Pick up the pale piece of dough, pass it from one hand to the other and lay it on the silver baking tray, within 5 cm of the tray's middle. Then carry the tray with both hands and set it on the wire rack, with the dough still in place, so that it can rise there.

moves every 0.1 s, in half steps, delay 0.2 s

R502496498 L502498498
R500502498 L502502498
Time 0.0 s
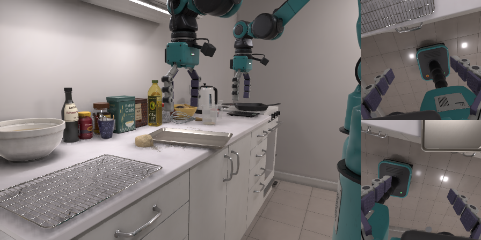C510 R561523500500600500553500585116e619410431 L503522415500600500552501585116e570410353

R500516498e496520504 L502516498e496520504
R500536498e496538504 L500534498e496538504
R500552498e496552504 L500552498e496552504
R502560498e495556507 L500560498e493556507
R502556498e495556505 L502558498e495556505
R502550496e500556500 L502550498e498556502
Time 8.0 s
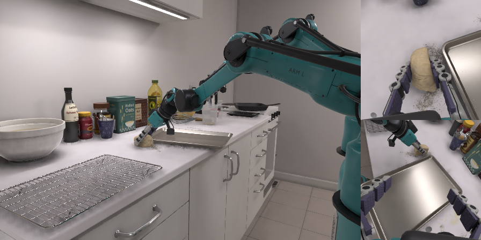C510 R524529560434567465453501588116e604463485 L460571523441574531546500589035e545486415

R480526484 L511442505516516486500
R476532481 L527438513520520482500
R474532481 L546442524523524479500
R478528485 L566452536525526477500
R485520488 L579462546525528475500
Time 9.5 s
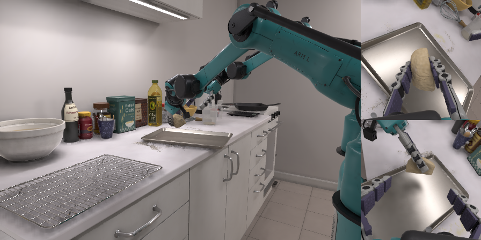C510 R517538557434567465453501588116e601465485 L497551545500563578567442547037e546472409

L529486513509510491500
hold
hold
L502496498
hold
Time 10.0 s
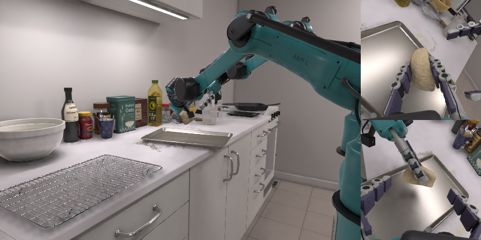C510 R517538557434567465453501588116e601465485 L505549550512556582565433536037e546475411

hold
R495502493
R488512486
R474528479
R465542474
R457548471
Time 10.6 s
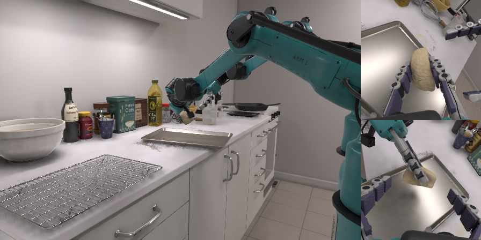C510 R517539556434567465453501588116e601466485 L505549550512556582565433536037e545476411

R457548473
R461542475
R468532478
R478522481
R486512486
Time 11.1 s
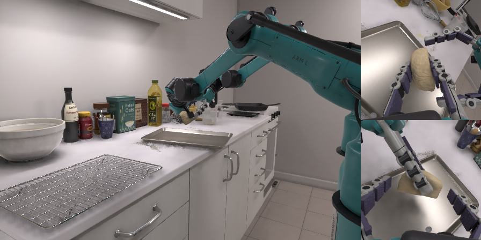C510 R509549552434567465453501588116e596469485 L505549550512556582565433536037e545476411

R493506491
hold
hold
R500496496500500500460
R500494496500500500460
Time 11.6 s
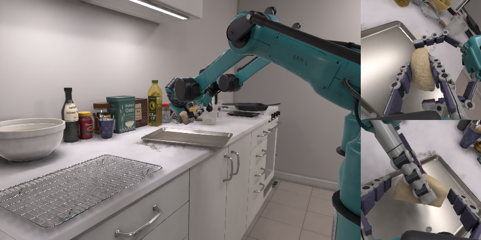C510 R506552550434567465453501588116e594471485 L505549550512556582565433536037e546475411

R500494496500500500460
R500496498500500500460
R500496498
hold
R500496496
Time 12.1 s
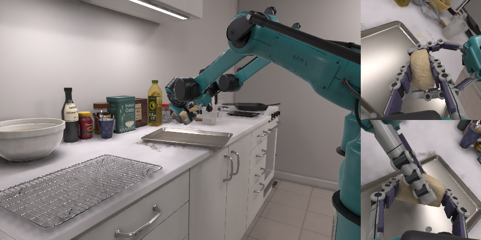C510 R505552550434567465453501588077e594471485 L505549550512556582565433536037e545475411

hold
hold
hold
L502496498502500500522
hold
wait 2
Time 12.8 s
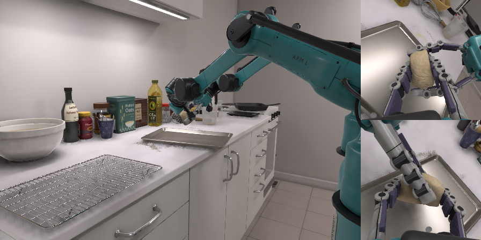C510 R505552550434567465453501588070e594471485 L505549550512556582565433536037e545475411

hold
hold
L499492490
L498486482
L494476463
L491462443498500500500
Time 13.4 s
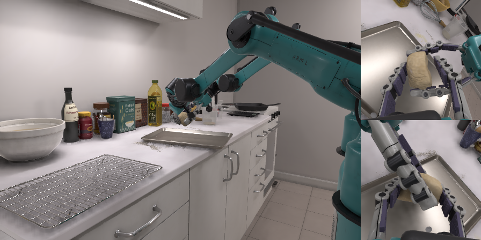C510 R505552549434567465453501588069e594471485 L505549550512555583565433535059e546475411

R502496496502500498500 L490456428496498500503
R504498496502504496500 L491458426490494499503
R506504499503510490500 L491474437482490500497
R510512503504518482500 L494492451474484499500
R511518505505524476500 L497508461468480500492
